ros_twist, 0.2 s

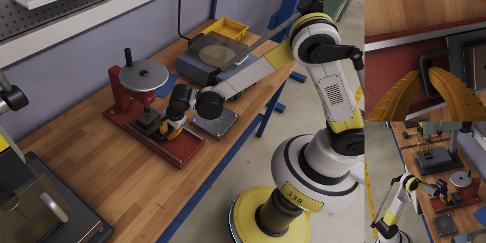R 280 -563 892, 0 -25 -97, 0 -97 25, 13. Camera 777 -136 1720, -54 -38 -75, -61 79 4

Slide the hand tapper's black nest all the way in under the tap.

twist: {linear: {x: 0.000, y: 0.000, z: 0.000}, angular: {x: 0.00, y: 0.00, z: 0.00}}
gripper: {position: 0.030}
